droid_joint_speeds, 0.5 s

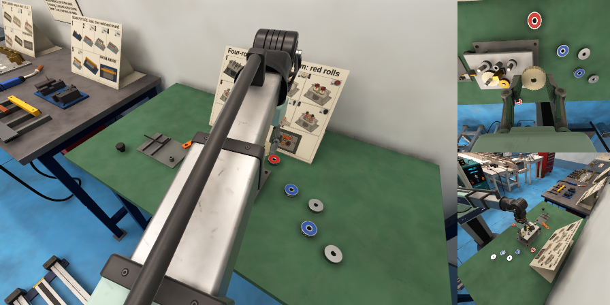R joints -11 100 115 115 0 -100 11, 717 131 170, 0 -1 -100, -1 -100 1, 45. Torso joints 650. Base. Camera 343 -3 546, 58 37 -72, 52 -85 -2

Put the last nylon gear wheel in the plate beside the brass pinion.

[-0.13, -0.04, -0.015, -0.015, 0.00, 0.04, 0.13, 0.63, 0.000, 0.000, 0.000, 0.000]
